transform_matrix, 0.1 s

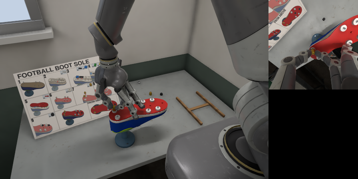R 446 222 197, 0 0 -100, -62 -78 1, 8, tips 0 -17 175, 30 103 174, 0 14 178, -30 96 176. Base. Camera -78 331 656, 76 -28 -59, -36 -93 -2
matrix: 0.785 -0.620 -0.005 0.446 -0.620 -0.785 -0.004 0.222 -0.001 0.006 -1.000 0.197; gripper: 0.008; thumb: 0.000 -0.017 0.175; index: 0.030 0.103 0.174; middle: 0.000 0.014 0.178; ring: -0.030 0.096 0.176
base: 0.000 0.000 0.000

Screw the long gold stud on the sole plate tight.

matrix: 0.441 -0.898 0.003 0.447 -0.898 -0.441 0.001 0.223 0.000 -0.004 -1.000 0.197; gripper: 0.000; thumb: 0.000 -0.009 0.172; index: 0.030 0.108 0.170; middle: 0.000 0.001 0.172
